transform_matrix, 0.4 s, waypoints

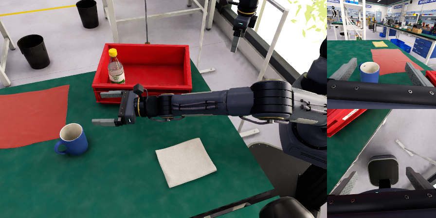R 445 -3 232, 0 0 -100, 0 -100 0, 110. L 753 517 183, 91 41 -10, 41 -91 0, 110. Camera 323 910 791, 30 -60 -75, -89 -46 1
right matrix: 1.000 0.000 -0.002 0.445 0.000 -1.000 -0.002 -0.003 -0.002 0.002 -1.000 0.232; gripper: 0.110
left matrix: 0.094 0.413 0.906 0.753 0.042 -0.911 0.411 0.517 0.995 -0.001 -0.103 0.183; gripper: 0.110

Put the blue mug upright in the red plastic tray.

right matrix: 1.000 0.000 -0.001 0.445 0.000 -1.000 -0.001 -0.003 -0.001 0.001 -1.000 0.232
left matrix: 0.105 0.454 0.885 0.760 0.055 -0.891 0.450 0.558 0.993 0.002 -0.118 0.152
